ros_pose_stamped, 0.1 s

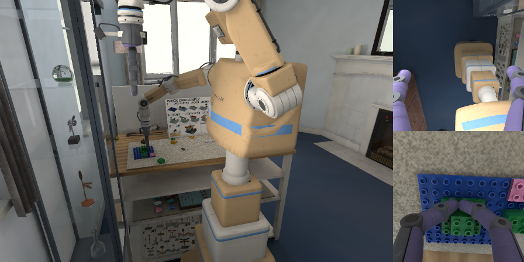R 378 -548 36, 0 0 -100, -6 100 0, 0, tips 0 -8 144, 0 7 145. L 395 183 546, 4 0 -100, 0 -100 0, 126, tips 0 75 146, 0 -74 147. Base. Camera 375 804 641, -22 -91 -35, -97 23 -1
right_pose: {position: {x: 0.3783, y: -0.5475, z: 0.0356}, orientation: {x: -0.032, y: 0.999, z: 0.000, w: 0.001}}
right_gripper: {position: 0.0000}
right_thumb: {thumb_x: 0.0000, thumb_y: -0.0083, thumb_z: 0.1444}
right_index: {index_x: 0.0000, index_y: 0.0072, index_z: 0.1449}
left_pose: {position: {x: 0.3955, y: 0.1832, z: 0.5458}, orientation: {x: 1.000, y: 0.000, z: 0.022, w: 0.000}}
left_gripper: {position: 0.1261}
left_thumb: {thumb_x: 0.0000, thumb_y: 0.0745, thumb_z: 0.1460}
left_index: {index_x: 0.0000, index_y: -0.0741, index_z: 0.1465}
base: {forward: 0.0000, left: 0.0000, turn_left: 0.000}

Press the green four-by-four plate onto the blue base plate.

right_pose: {position: {x: 0.3783, y: -0.5453, z: 0.0301}, orientation: {x: -0.033, y: 0.999, z: 0.000, w: -0.001}}
right_gripper: {position: 0.0039}
right_thumb: {thumb_x: 0.0000, thumb_y: -0.0105, thumb_z: 0.1458}
right_index: {index_x: 0.0000, index_y: 0.0099, index_z: 0.1461}
left_pose: {position: {x: 0.3964, y: 0.1831, z: 0.5452}, orientation: {x: 1.000, y: 0.000, z: 0.022, w: 0.000}}
